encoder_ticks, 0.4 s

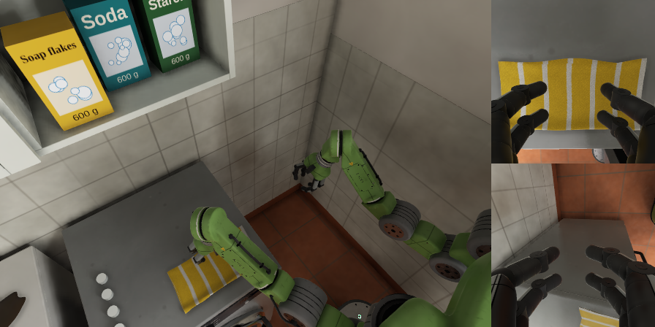R joints -16 9 78 46 122 152 -44, 579 -30 111, 28 17 -94, -96 2 -28, 28, tips 18 -22 147, 18 22 147, -18 22 147, -18 -22 147. L joints 24 8 93 25 71 -154 133, 545 380 111, 21 0 -98, -3 -100 -1, 60, tips 19 38 146, 18 -38 147, -18 -38 147, -18 38 147. Torso joints 570. Camera 158 479 1000, 53 -33 -78, -55 -83 -3
1864,2152,2933,2575,3435,3779,1543,28,18,-22,147,18,22,147,-18,22,147,-18,-22,147,2319,2140,3105,2337,2855,292,3556,60,19,38,146,18,-38,147,-18,-38,147,-18,38,147,570

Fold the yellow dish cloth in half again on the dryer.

1863,2157,2929,2573,3436,3778,1545,29,18,-23,147,18,22,147,-18,23,147,-18,-23,147,2317,2141,3102,2322,2848,287,3562,60,19,38,147,18,-37,147,-18,-37,147,-18,39,147,570
